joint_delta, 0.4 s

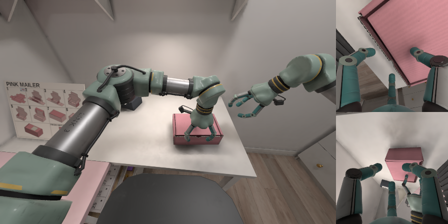R joints 82 62 -62 99 -111 101 43, 529 -301 182, 26 42 -87, -81 59 4, 52, tips 0 -34 147, 30 17 146, -30 17 146. L joints 100 -4 -97 86 -111 99 62, 440 -119 90, 2 -1 -100, 100 5 2, 86, tips 0 53 146, 43 -25 147, -43 -25 146. Torso joints 255. Base. Camera 109 1 518, 75 4 -67, 5 -100 0

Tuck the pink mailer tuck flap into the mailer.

R500500500500500500500491t500505500i496497500m504498500 L509501506495515511487495t500491500i500500500m500500500 B500500500
